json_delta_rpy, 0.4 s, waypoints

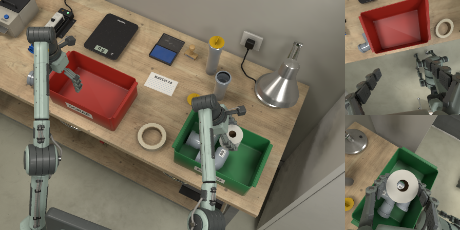R 685 -203 192, 17 -47 -87, -94 -34 0, 70. L 551 377 301, 0 0 -100, 0 -100 0, 116. Camera 120 -221 1376, 41 18 -89, 45 -89 2

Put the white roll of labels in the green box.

{"right": {"position": {"x": -3.7, "y": -79.6, "z": -9.7}, "rotation": {"roll": -0.3, "pitch": -0.2, "yaw": -10.0}, "grip": 0.52}, "left": {"position": {"x": -0.5, "y": -0.1, "z": 0.4}, "rotation": {"roll": 0.1, "pitch": 0.0, "yaw": 0.0}}}
